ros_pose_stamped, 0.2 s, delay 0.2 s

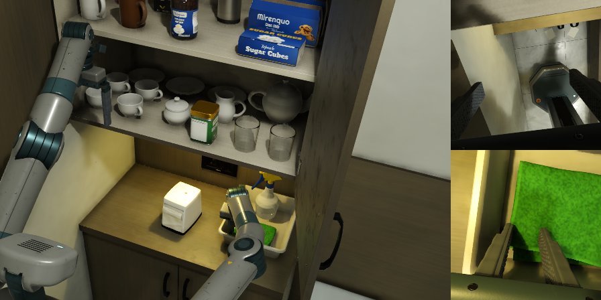R 876 -214 33, 29 0 -96, 0 -100 0, 39. L 623 239 584, 0 0 -100, 0 -100 0, 128. Camera -364 -516 1313, 78 24 -57, 34 -94 7
right_pose: {position: {x: 0.8759, y: -0.2144, z: 0.0331}, orientation: {x: -0.989, y: -0.002, z: -0.147, w: 0.002}}
right_gripper: {position: 0.0390}
left_pose: {position: {x: 0.6231, y: 0.2387, z: 0.5838}, orientation: {x: -1.000, y: 0.000, z: 0.000, w: 0.001}}
left_gripper: {position: 0.1280}

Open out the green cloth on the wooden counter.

right_pose: {position: {x: 0.8762, y: -0.2148, z: 0.0307}, orientation: {x: -0.989, y: -0.002, z: -0.147, w: 0.002}}
left_pose: {position: {x: 0.6233, y: 0.2387, z: 0.5837}, orientation: {x: -1.000, y: 0.000, z: -0.001, w: 0.001}}
